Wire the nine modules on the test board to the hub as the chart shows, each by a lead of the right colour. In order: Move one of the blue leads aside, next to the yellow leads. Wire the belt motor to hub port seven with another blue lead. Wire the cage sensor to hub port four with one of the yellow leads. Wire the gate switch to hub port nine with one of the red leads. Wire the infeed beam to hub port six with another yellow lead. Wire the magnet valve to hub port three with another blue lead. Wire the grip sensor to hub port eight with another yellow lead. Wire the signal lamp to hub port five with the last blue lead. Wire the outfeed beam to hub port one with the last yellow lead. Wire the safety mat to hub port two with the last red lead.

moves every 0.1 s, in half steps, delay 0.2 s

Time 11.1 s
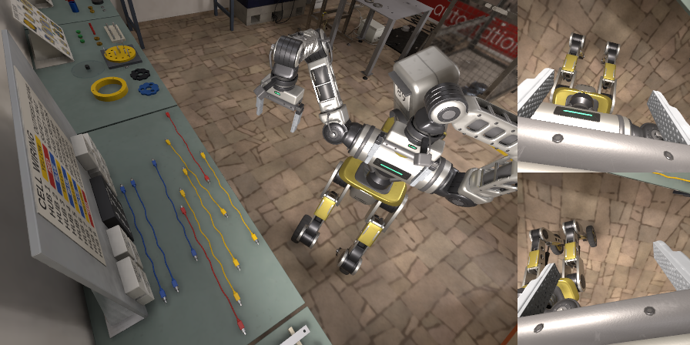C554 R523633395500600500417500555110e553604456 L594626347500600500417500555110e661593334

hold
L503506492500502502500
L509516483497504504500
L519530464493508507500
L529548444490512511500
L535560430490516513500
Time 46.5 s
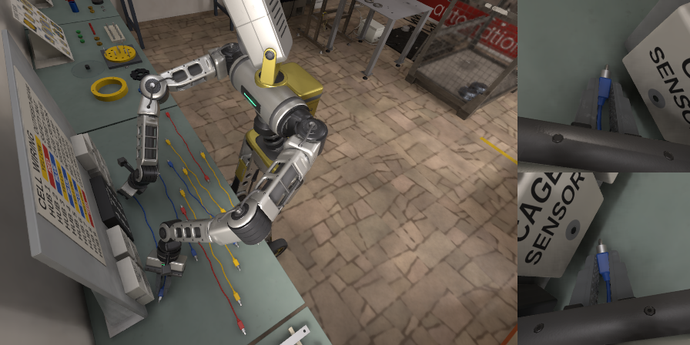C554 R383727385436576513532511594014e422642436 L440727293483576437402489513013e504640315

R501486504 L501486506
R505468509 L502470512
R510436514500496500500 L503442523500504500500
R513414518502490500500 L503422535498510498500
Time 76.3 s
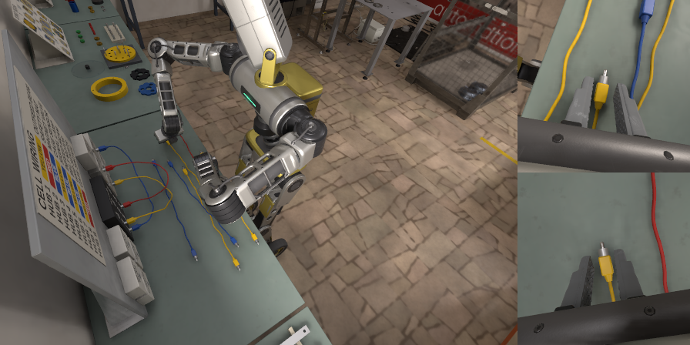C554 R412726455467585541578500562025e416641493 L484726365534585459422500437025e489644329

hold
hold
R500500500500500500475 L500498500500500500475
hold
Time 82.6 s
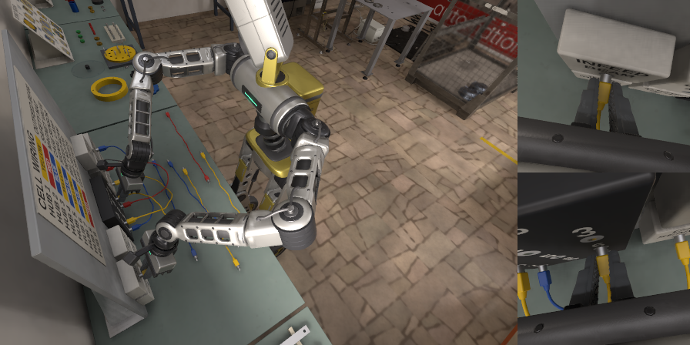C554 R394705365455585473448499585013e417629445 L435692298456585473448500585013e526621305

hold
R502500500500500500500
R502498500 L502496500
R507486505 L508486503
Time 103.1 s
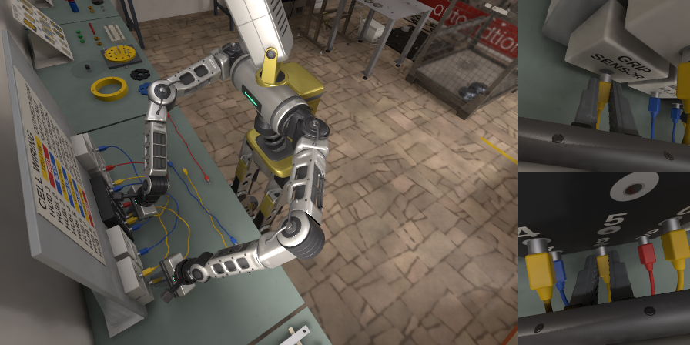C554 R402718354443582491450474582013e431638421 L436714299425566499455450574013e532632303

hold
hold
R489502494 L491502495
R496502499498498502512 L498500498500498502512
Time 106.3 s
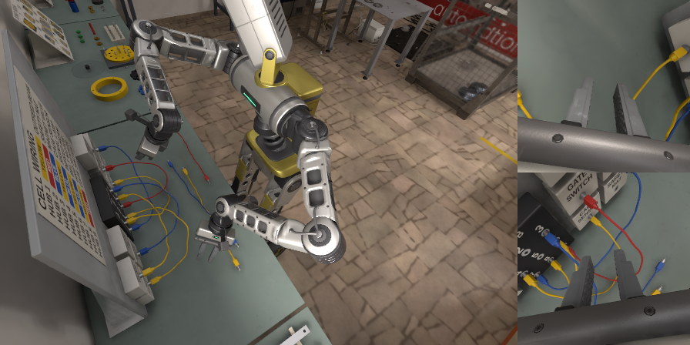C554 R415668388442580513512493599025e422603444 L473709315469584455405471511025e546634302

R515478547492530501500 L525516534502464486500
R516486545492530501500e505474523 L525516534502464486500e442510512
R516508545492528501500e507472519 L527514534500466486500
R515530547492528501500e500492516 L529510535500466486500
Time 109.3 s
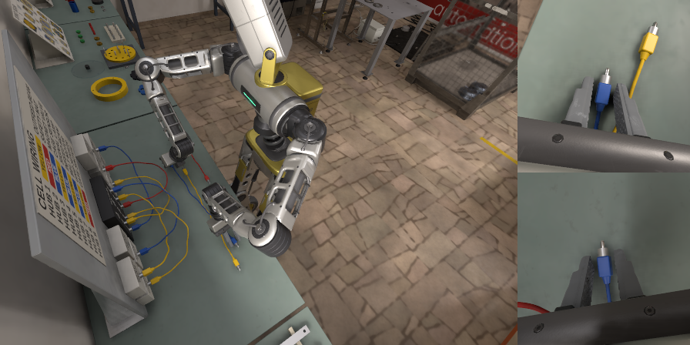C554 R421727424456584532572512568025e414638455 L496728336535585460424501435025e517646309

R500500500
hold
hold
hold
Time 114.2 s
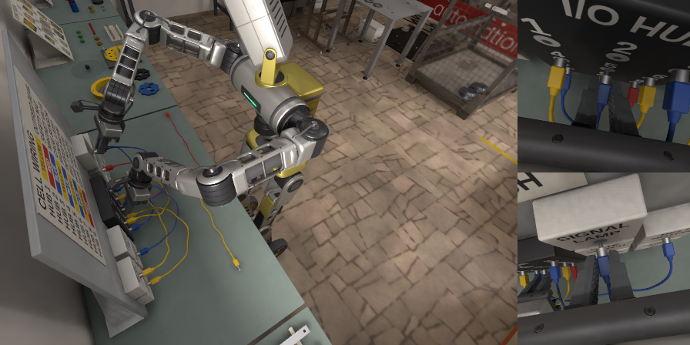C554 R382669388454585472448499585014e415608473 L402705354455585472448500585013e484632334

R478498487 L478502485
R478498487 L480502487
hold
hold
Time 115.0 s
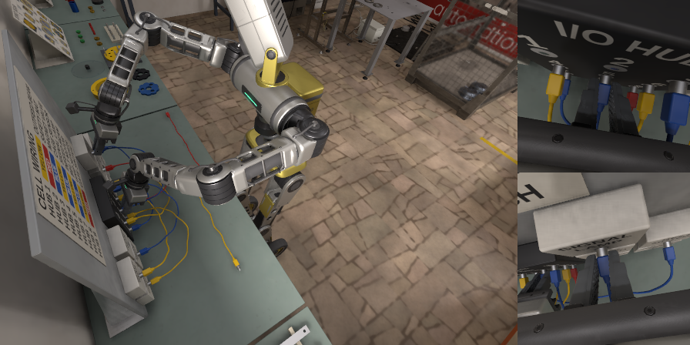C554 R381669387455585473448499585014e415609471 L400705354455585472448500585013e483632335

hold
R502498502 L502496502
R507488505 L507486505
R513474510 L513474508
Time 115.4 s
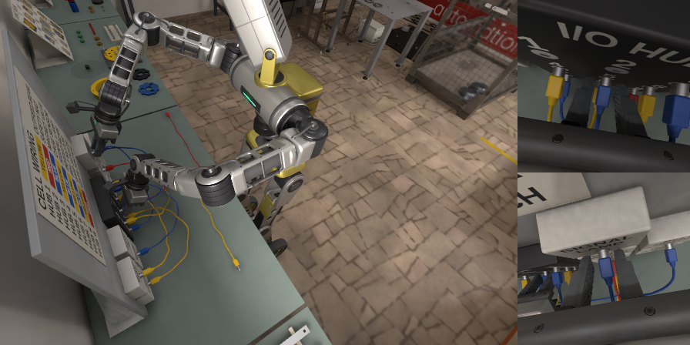C554 R380669386454584472448500585026e415609472 L400705353454585472448500585025e483632335

R519466511 L519466509
R523464511 L523462511
R534448519 L534446515
R547430527 L552428520500498498500
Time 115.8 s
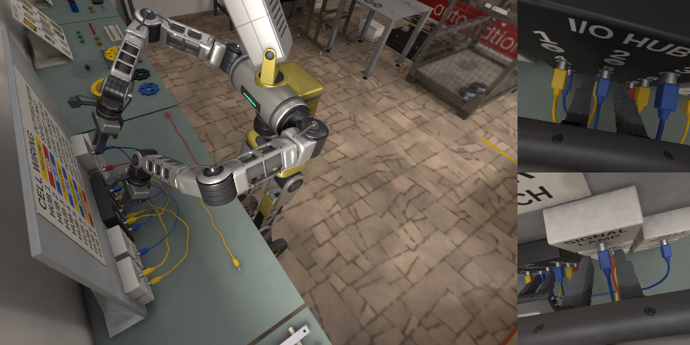C554 R383664388454584472448500585026e416606474 L403700355454584472448500585025e485629333

R558430533502508500500 L568420518500492500500
R561440537502518500500e521458521 L577422511500484500500
R565450538500524498500e524456516 L584430504500476498500
R567458538500526498500 L591434499500472498500
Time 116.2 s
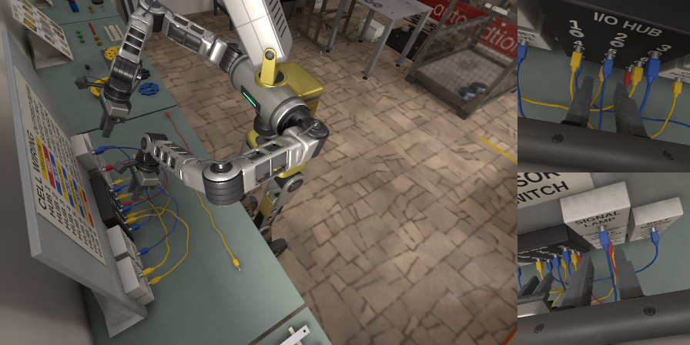C554 R392651393453584473450500586026e419600480 L413686359455584471446500584025e490619328

R567462540500528500500 L593438498500470498500
R569466539500530500500 L596442494500470498500
R569478539500532498500 L598450490498468498500
R567494536502534498500 L597462484498464498500
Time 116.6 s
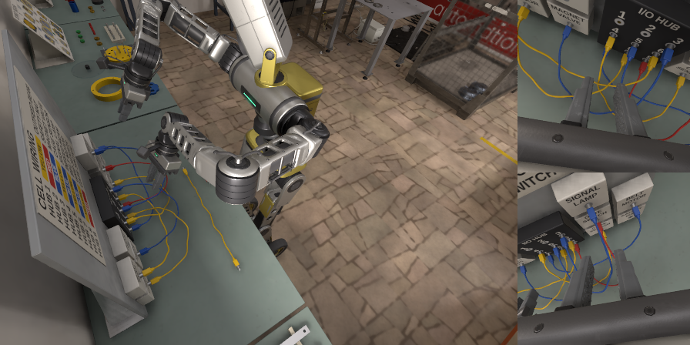C554 R406641402449584482467500594026e424592483 L432671359461585464431499572025e497609323

R556520529502538498500e515472470 L589486473500462498500e533478485
R544546519500538498500e508480459 L578510463500460498500
R529570510500538500500 L567536455500460498500
R521584507500538500500 L557552454500460498500
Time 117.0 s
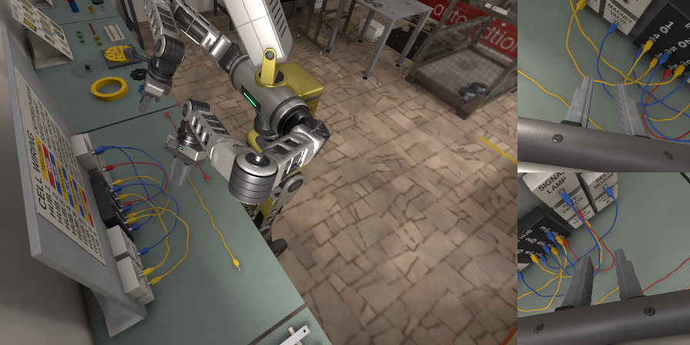C554 R420640410446584495491500600026e427585480 L453663356472585455415500553025e505602320

R519590505500538498500 L552560451500462500500
R520592503500538498500 L552560451500462500500
R520590503500538500500 L551558453500462500500
R520590503500538500500e492534430 L551558455500462500500
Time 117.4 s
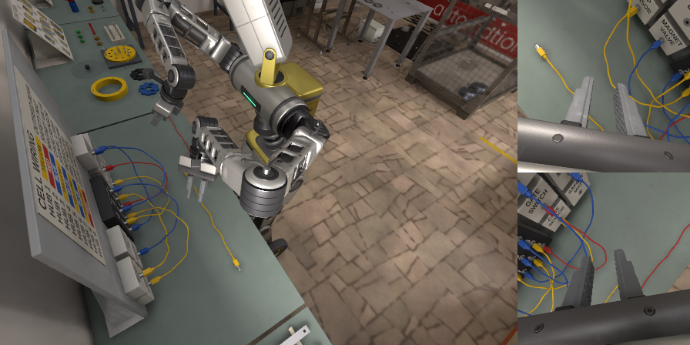C554 R426657412447584511520500598026e425587467 L466673346486585449403500526025e510607315

R520588501498538500500 L551560455500462498500
R522588499498538500500 L551560455500462498500
R524588500500538500500 L549560457500462500500
R524588500500538500500 L549560459500462500500
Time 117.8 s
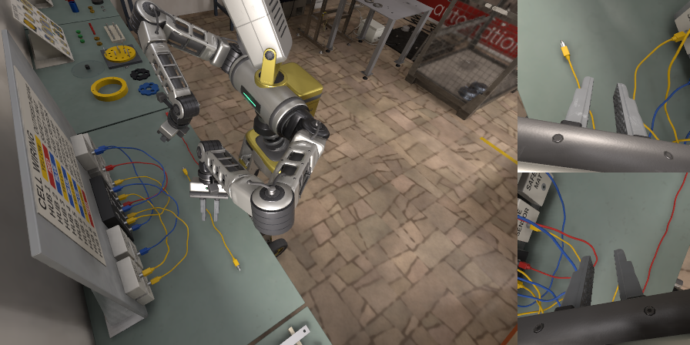C554 R430677412453584525547500588026e423595452 L477686336502585447400500497025e516615309

R525586498498538500500 L548560461500462500500
R525586498498538500500 L548562463500462500500
R523588497498536498500 L543570468500464500500e522530491
R521588497500532498500 L534572475500468500500
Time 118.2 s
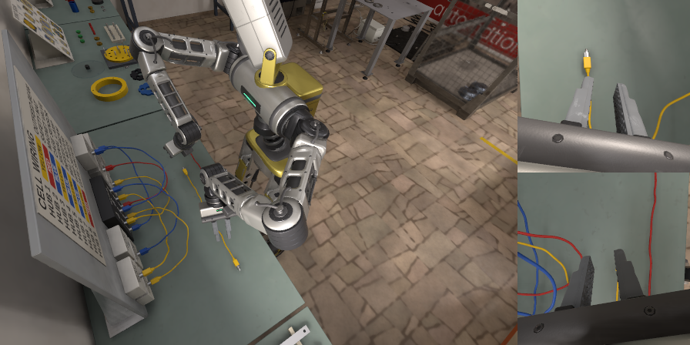C554 R436696412462584538571500571026e422608440 L488699326517585450405500469025e523623305

R514570498500520500500 L523560481500480500500
R508548497 L516542490500492500500
R504522499 L507520495
hold
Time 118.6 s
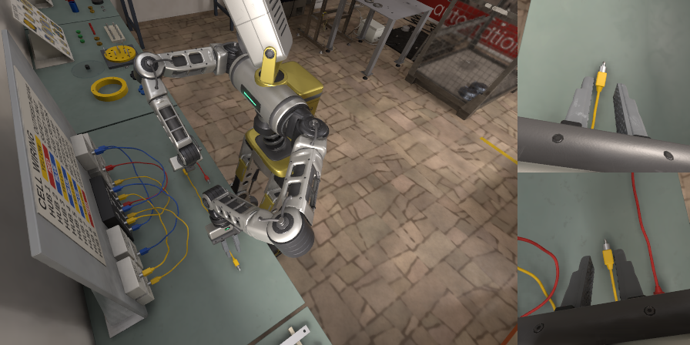C554 R440714411472584546585500553026e423623433 L496714321528585455415501448025e527630304

hold
hold
R492522513500502500500 L504522488
R484542524e489530521 L509542477e521534497
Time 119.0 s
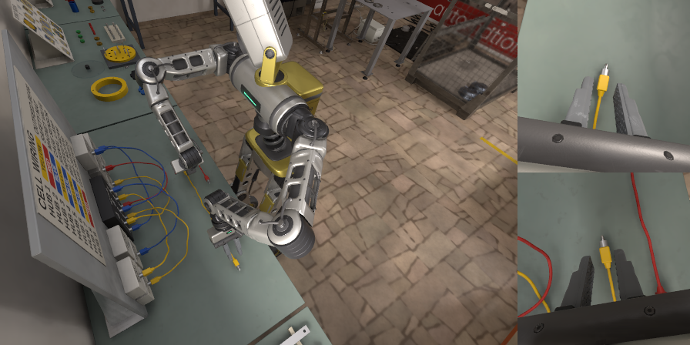C554 R440717411472584545585500553026e423625432 L497716320528585455415500447025e527632304

R487546520500502500500e489544521 L509546481e519536497
R495538507e494538511 L505538495
R500526500e499530504 L500526500
R500518500e499522504 L500518500
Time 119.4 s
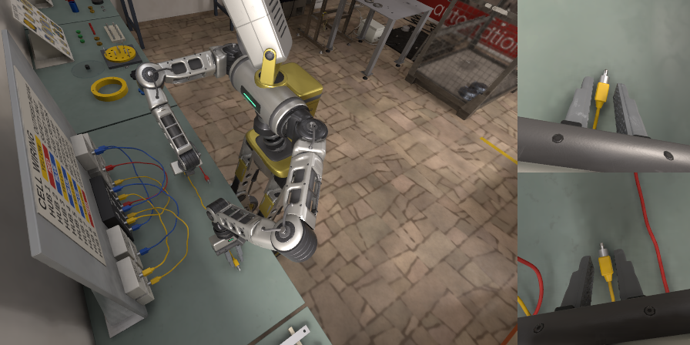C554 R438724415473585546586500551026e421631435 L498724316528585455415500447025e530637304

Re500510502
hold
R500500500500500500475 L500500502500500502475
hold
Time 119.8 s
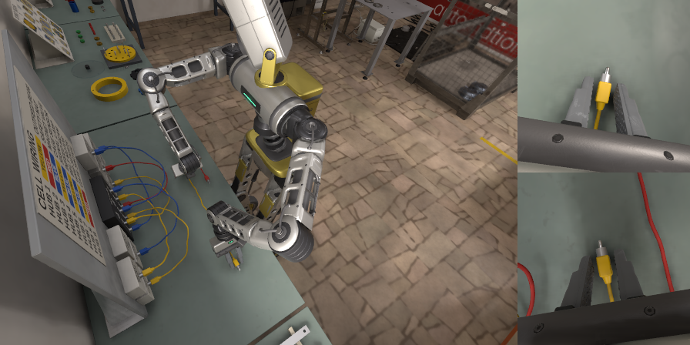C554 R438728415472585546586500551026e421635435 L498728317528585455415500447025e528639304

L500500500
hold
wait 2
R500488498 L500486502
R503470496 L497470504
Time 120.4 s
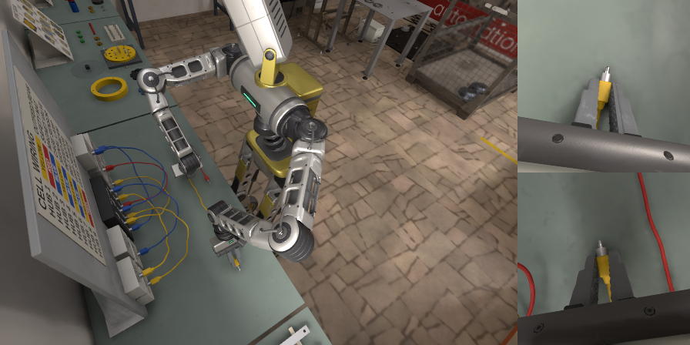C554 R438728415473584546586500551013e421635435 L498728317528585455415500447013e528639304

R503444494 L497444506
R505420491 L495420507
R507402491 L495404509500500498500
R507394491 L495396509
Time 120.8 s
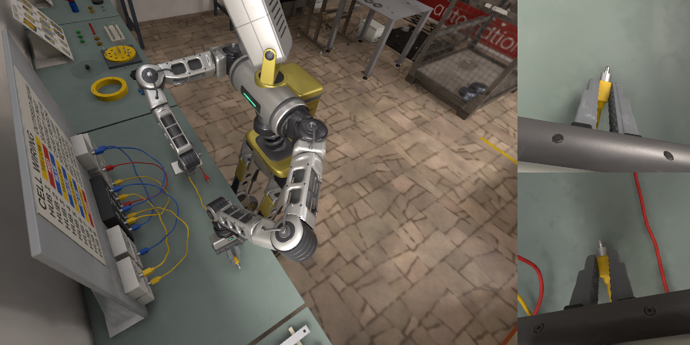C554 R438721414472585546586500552013e421631436 L498721317527585455415499448013e530636304

R506392489 L492392511
R506392487 L492390511e512448500
R504392484500500500500 L488390510e506444503
R501394482500496500500 L484394510500504500500e499434510
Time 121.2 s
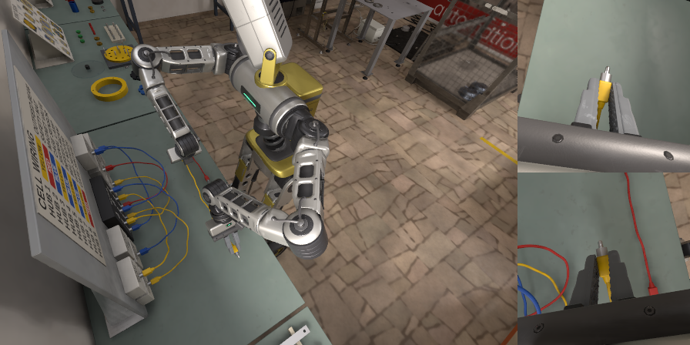C554 R440699412472585545586500552013e420617439 L496699320527585455415500448013e534626303

R496410475498484500500e517440507 L475412506500516502500e498424514
R489432468496472501500e524438504 L467432503499528504500e502438514
R485458465493464503500e520456501 L464458501501536506500e507468507
R483480465493462503500e510478501 L464480499501538506500
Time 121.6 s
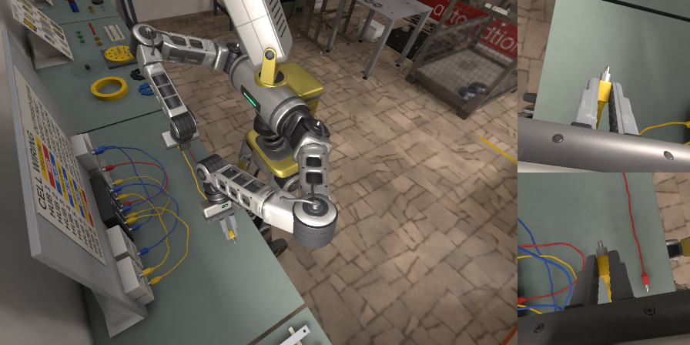C554 R440677408470585543583501556013e423604442 L493677322524585454412499452013e535612304

R483494465494462501500 L464496499501538506500
R483500467494462501500 L464500501501536506500
R485502467493462503500 L464502501503536508500
R485502465493464503500 L464502501503538508500
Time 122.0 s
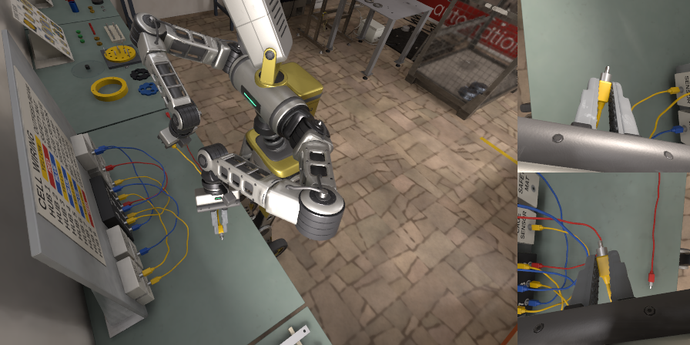C554 R437671400459586529564505577013e425597442 L485671322507586450403495478013e536608305

R485502463492464501500 L463502503501538508500
R487500464492462501500 L463500505501538506500
R487500466494462501500e490512513 L463500505501538506500
R487500464493462503500 L463500505503536508500
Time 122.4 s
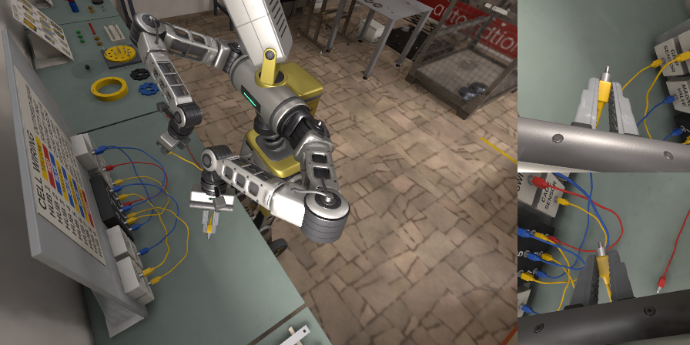C554 R433671392452587512540510591013e425598444 L477671322488587452401490506013e539610305

R489500462492462503500 L463500505503536508500
R489500464494464501500 L463500507501538506500
R489500464494464501500 L465500507501538506500
R489502462492462501500 L463502507503536508500
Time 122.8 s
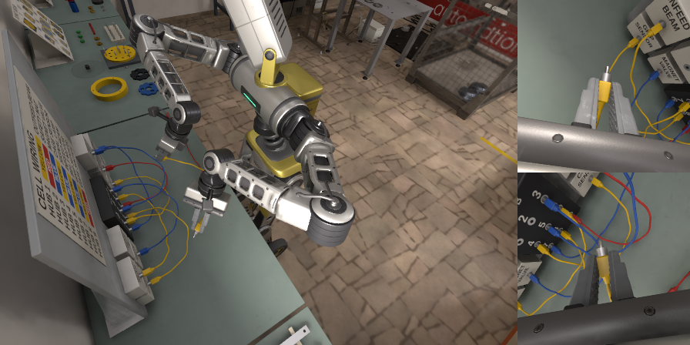C554 R431671384449586493512515598013e423600446 L469671323471586459407485533013e542612304

R488504458492462503500 L456504508503536508500
R483510451493462503500 L450510509501538508500
R475522438494462501500 L434520506501538506500
R467532424494464501500 L419532504501536506500
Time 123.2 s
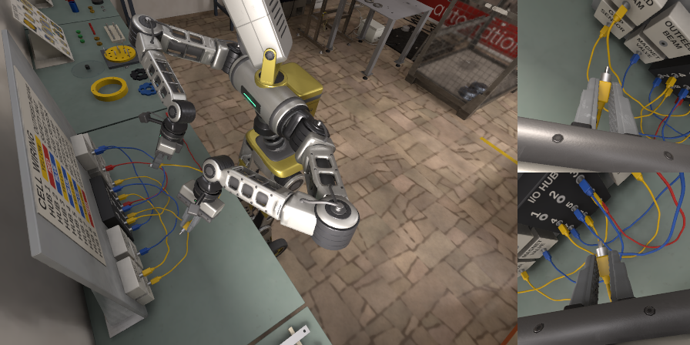C554 R428671376453585475485520597013e421602450 L460672324456585470421480557013e545614303

R462544417494466501500 L411546503501536506500
R460554417494468501500 L409554501501532506500e439518505
R460560427494478501500 L417558500501520506500e438520507
R464558440496488501500 L432558498501510504500e442524510
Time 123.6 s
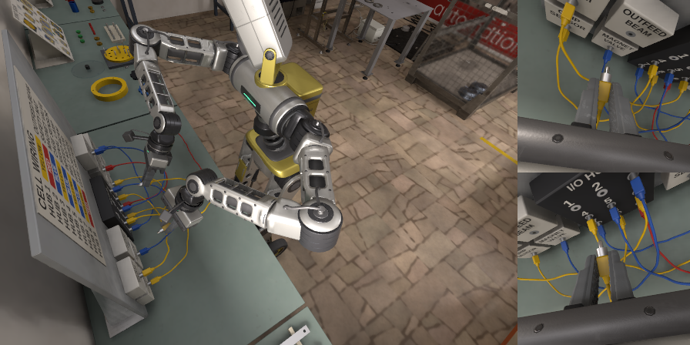C554 R422678360461583460459524588013e419610447 L444678326446583484441476577013e537618303

R476546460 L454546497
R487530478 L474530496
R495514491 L490514499
L498504502500500500500
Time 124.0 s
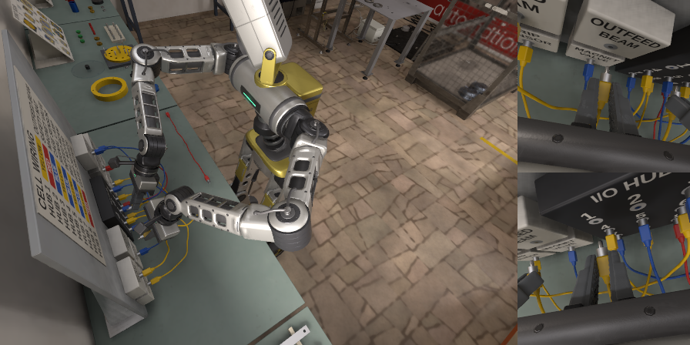C554 R414690347466581453449525582013e420620439 L429690325443581491450474583013e524622305

hold
hold
hold
hold
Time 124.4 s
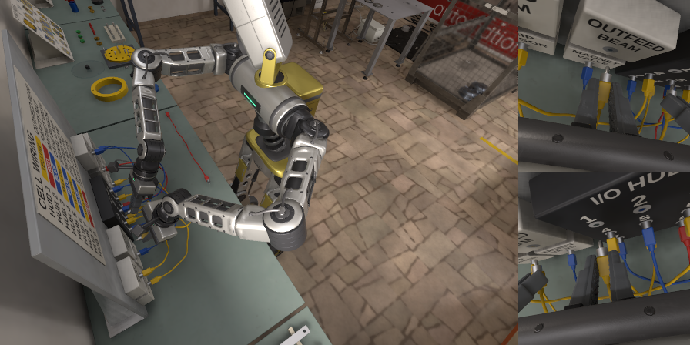C554 R414692346465581453449526582013e420621438 L427692325443581491450474583013e522623306

hold
R491500493 L491500493
R482500487 L484500485
R480500487 L482500485
R483500489 L483500489
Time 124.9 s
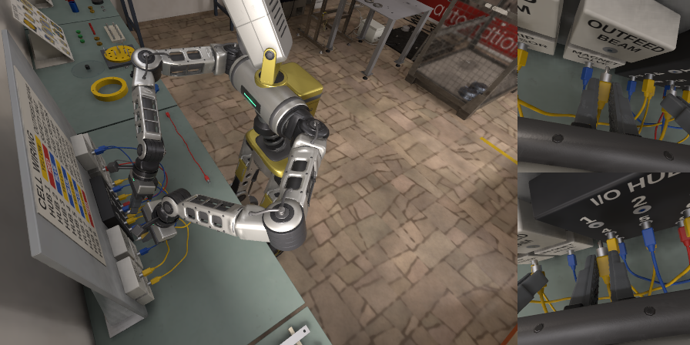C554 R413692346465581453449526582013e420621438 L427692324443581491450474582013e522623306

R485498492 L485500492
R487500492 L487500492
R483502489 L485500490
R479502489 L482500487
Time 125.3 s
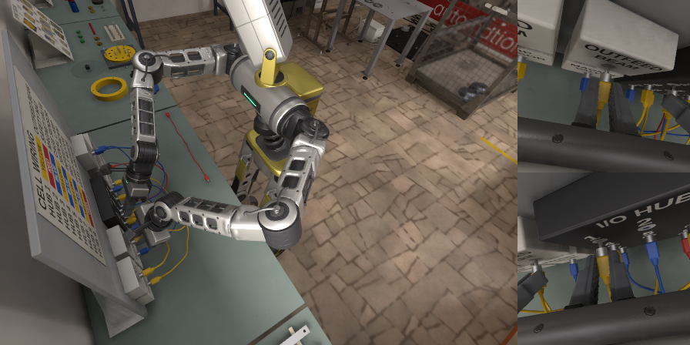C554 R410692343466581453449526582013e421622437 L423692322443582491450474582013e520624307

R478502487 L480500485
R476502484 L478500485500498502500
R478502487 L478500485
hold
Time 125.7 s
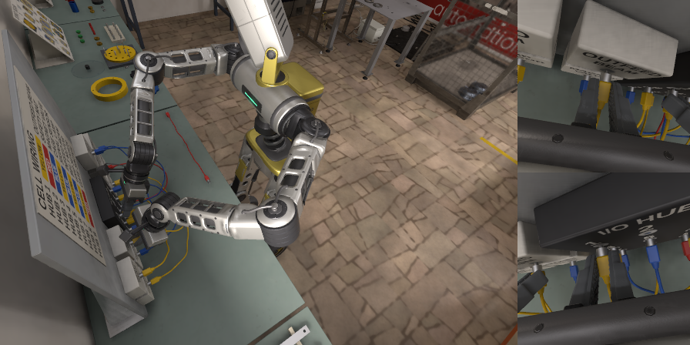C554 R408691343466582454449526582013e421623436 L422692321444582492450474582013e518624307

hold
R491502495 L491500493
R496502497498500502512 L498500498497500504512
R498502500
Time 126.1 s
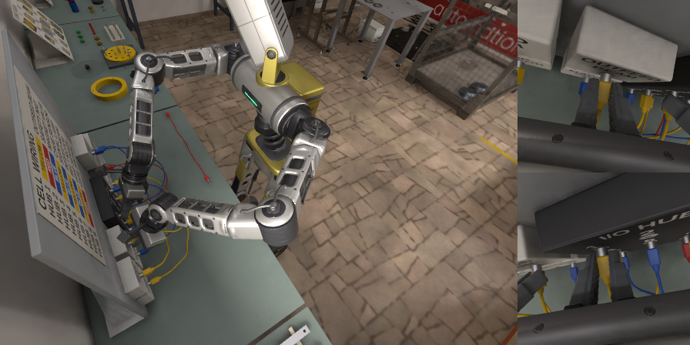C554 R408691342467582454449525582013e421624435 L421692321444583491449474582013e517624307

hold
R502500500 L502500500
R502496500 L504498501
R505486507 L510488501
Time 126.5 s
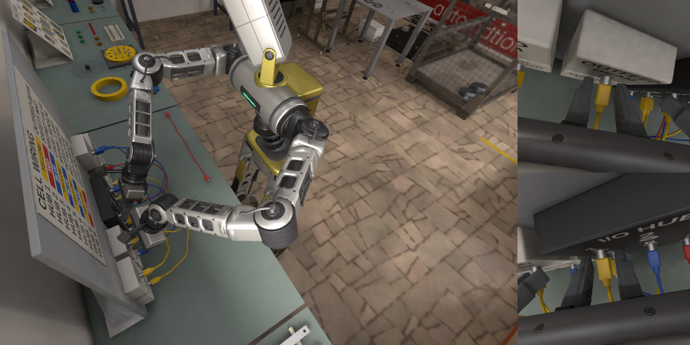C554 R407692342466582453449526582025e421623436 L421692320443582491450474582025e518624307

R510476514 L516476502
R508468513 L516466502
R507462509 L512460502
R505440519 L514440504
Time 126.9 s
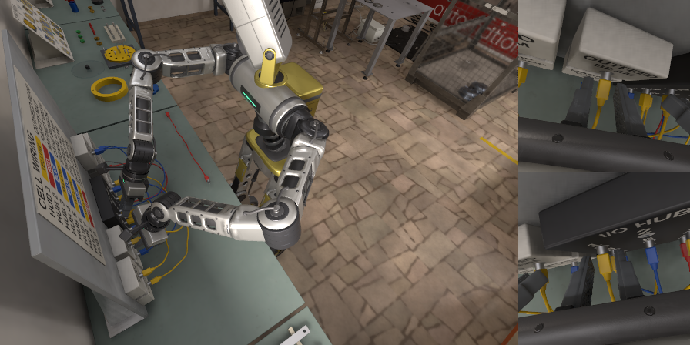C554 R408689344466581453449526582025e420621438 L423689321443582490450474582025e520623306

R505420535500502500500e496442538 L519420507500498498500e522458499
R502412553502510500500 L529412512500492498500e526452502
R500416569504516501500 L534416515501484496500
R498424579504518501500 L536424517503480496500
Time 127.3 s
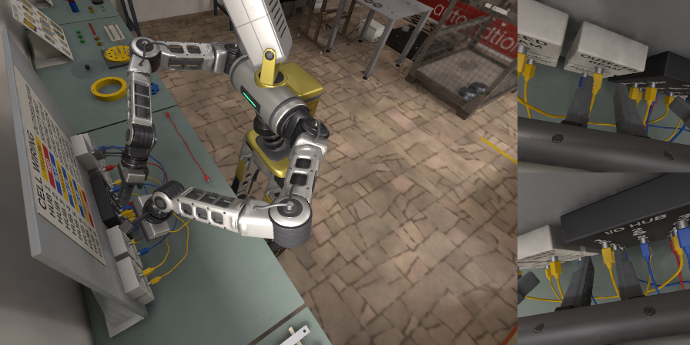C554 R410676348465581453449526582025e419613443 L426676322443582490449474582025e525616306

R495430586504520501500 L538430520503480496500
R492438594506522501500 L539440522501480494500
R491450600506522501500 L537450526501478494500
R490470606506524501500 L536468530501476494500
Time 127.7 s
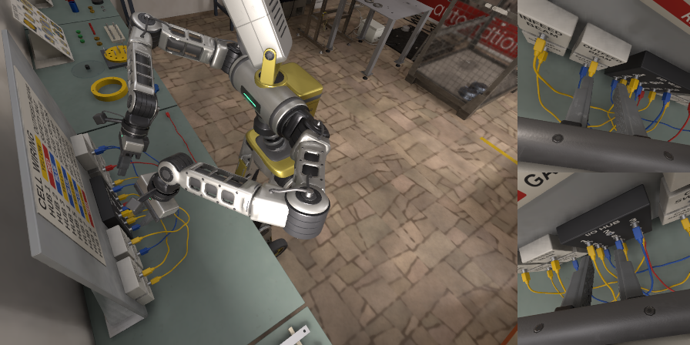C554 R409659365459582460460524589025e419601457 L434659325447583484438475574025e530608307

R488488611506528501500 L535486534501474494500
R486514611508530501500e506496572 L531512537501472494500e478474515
R484536607508530501500e503506565 L526534540501472494500
R484548605506530501500e501518561 L526546542501472494500
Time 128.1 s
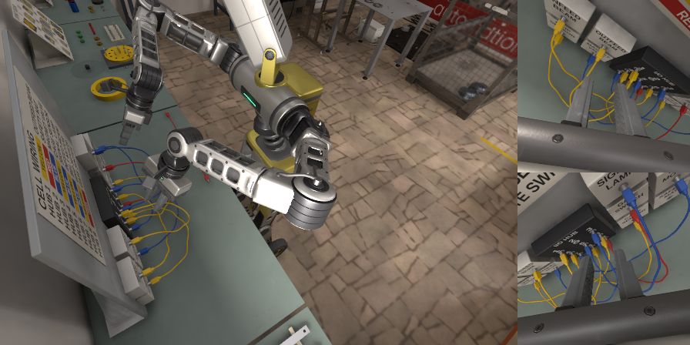C554 R407652387452583471477520595025e420596474 L442652332454585476425477562025e530602309

R486550605506530499500e503522561 L524550544501472494500
R489550603508530501500 L523550548503470492500
R491552602508530501500 L523552552503470492500
R491554602508532501500 L522552556501470494500
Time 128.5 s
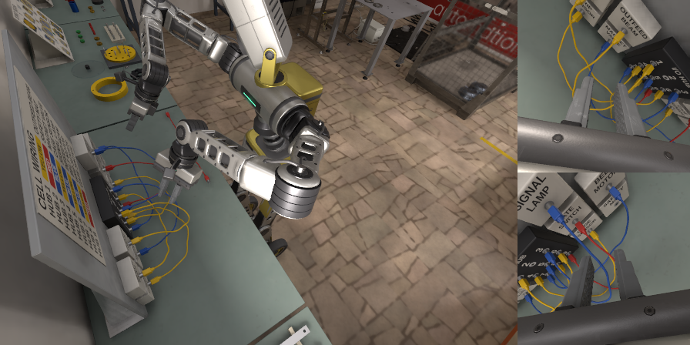C554 R404660410447583486498516599025e421599488 L448660341463587467413480544025e521599312

R493554602506532501500 L521554560501468494500
R495554602506532501500e512550558 L519554563503468494500
R497554603508532501500e514560557 L519554565503468492500
R499556601508534501500e518564557 L518556569501466492500
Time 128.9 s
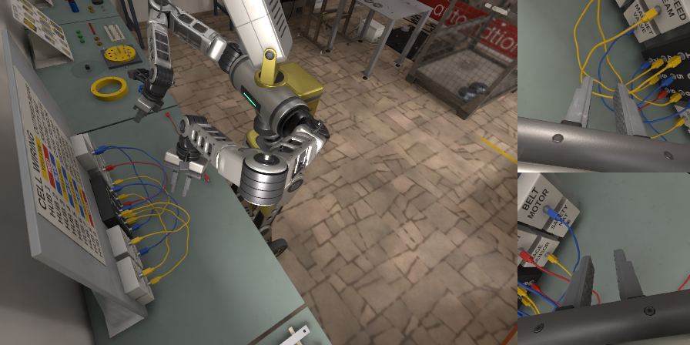C554 R402672433445583502521511597025e422607500 L453672353476589461404484523025e507600319

R500556599508534501500 L515556573501466494500
R501556599508534501500 L517558577503466494500
R503556600508534503500e533548547 L517558579503466492500
R508558598508536503500e535546548 L514560583501466492500
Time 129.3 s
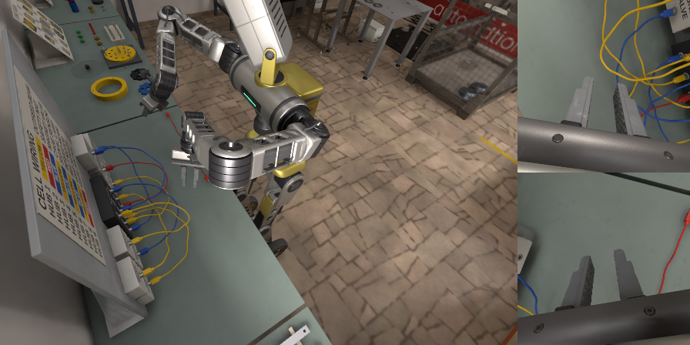C554 R401684455447582521544506589025e426620513 L456684368491590458401489498025e490606331

R508558598508536501500 L511560589501466494500
R508558596508536501500 L511560591503464494500
R508560594508536501500 L511560589503464492500
R508566582506534503500 L511568578503468492500
